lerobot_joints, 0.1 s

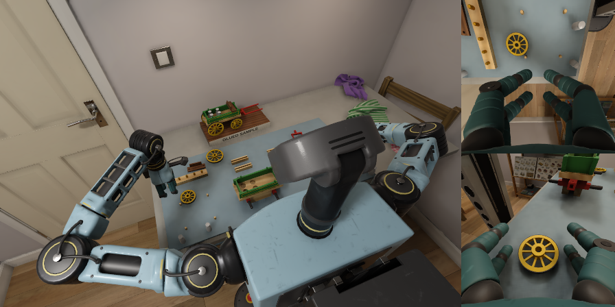R joints 89 70 -125 78 -20 91 141, 359 -300 844, -38 85 -37, 91 41 0, 80, tips 19 -48 131, 19 48 131, -19 48 131, -19 -48 131. L joints 113 73 -98 118 -78 99 -136, 402 296 985, 0 0 -100, -100 2 0, 15, tips 19 15 131, 19 -16 131, -19 -16 131, -19 16 131. Torso joints 626. Base. Camera -100 190 1629, 66 -16 -74, -33 -94 -8
{"right_j1.pos": 89.1, "right_j2.pos": 69.8, "right_j3.pos": -124.6, "right_j4.pos": 78.2, "right_j5.pos": -20.1, "right_j6.pos": 91.4, "right_j7.pos": 141.4, "right_grip.pos": 71, "right_thumb_x.pos": 19.0, "right_thumb_y.pos": -48.0, "right_thumb_z.pos": 131.2, "right_index_x.pos": 18.6, "right_index_y.pos": 47.9, "right_index_z.pos": 131.1, "right_middle_x.pos": -18.6, "right_middle_y.pos": 47.8, "right_middle_z.pos": 131.3, "right_ring_x.pos": -18.6, "right_ring_y.pos": -47.9, "right_ring_z.pos": 131.1, "left_j1.pos": 112.5, "left_j2.pos": 73.1, "left_j3.pos": -97.7, "left_j4.pos": 118.1, "left_j5.pos": -77.7, "left_j6.pos": 99.1, "left_j7.pos": -135.8, "left_grip.pos": 13, "left_thumb_x.pos": 18.6, "left_thumb_y.pos": 15.3, "left_thumb_z.pos": 130.7, "left_index_x.pos": 18.6, "left_index_y.pos": -15.9, "left_index_z.pos": 131.1, "left_middle_x.pos": -18.6, "left_middle_y.pos": -15.8, "left_middle_z.pos": 130.6, "left_ring_x.pos": -18.6, "left_ring_y.pos": 15.7, "left_ring_z.pos": 130.9, "t1.pos": 626.3, "forward.pos": 0.0, "left.pos": 0.0, "turn_left.pos": 0.0}

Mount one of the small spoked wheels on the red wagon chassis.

{"right_j1.pos": 88.2, "right_j2.pos": 69.2, "right_j3.pos": -124.6, "right_j4.pos": 77.7, "right_j5.pos": -20.0, "right_j6.pos": 90.8, "right_j7.pos": 140.6, "right_grip.pos": 71, "right_thumb_x.pos": 18.9, "right_thumb_y.pos": -48.1, "right_thumb_z.pos": 131.2, "right_index_x.pos": 18.6, "right_index_y.pos": 48.1, "right_index_z.pos": 131.1, "right_middle_x.pos": -18.6, "right_middle_y.pos": 48.0, "right_middle_z.pos": 131.3, "right_ring_x.pos": -18.6, "right_ring_y.pos": -48.1, "right_ring_z.pos": 131.1, "left_j1.pos": 112.5, "left_j2.pos": 73.1, "left_j3.pos": -97.7, "left_j4.pos": 118.1, "left_j5.pos": -77.7, "left_j6.pos": 99.2, "left_j7.pos": -135.8, "left_grip.pos": 13, "left_thumb_x.pos": 18.6, "left_thumb_y.pos": 16.0, "left_thumb_z.pos": 130.7, "left_index_x.pos": 18.6, "left_index_y.pos": -15.9, "left_index_z.pos": 131.1, "left_middle_x.pos": -18.6, "left_middle_y.pos": -15.9, "left_middle_z.pos": 130.6, "left_ring_x.pos": -18.6, "left_ring_y.pos": 15.8, "left_ring_z.pos": 130.8, "t1.pos": 626.3, "forward.pos": -0.1, "left.pos": 0.2, "turn_left.pos": 0.0}
